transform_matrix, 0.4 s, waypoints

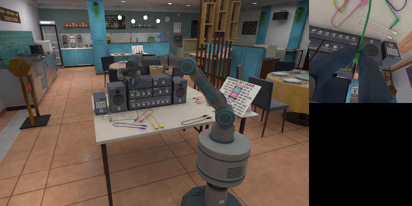R 469 569 1107, 53 3 -85, -1 100 3, 11. Base. Camera -973 705 1511, 91 -20 -36, -22 -98 -1
matrix: -0.849 -0.013 0.529 0.469 0.002 1.000 0.029 0.569 -0.529 0.025 -0.848 1.107; gripper: 0.011
base: 0.000 0.000 0.000

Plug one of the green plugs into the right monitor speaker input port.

matrix: -0.795 -0.043 0.605 0.481 -0.032 0.999 0.029 0.544 -0.605 0.003 -0.796 1.174; gripper: 0.000
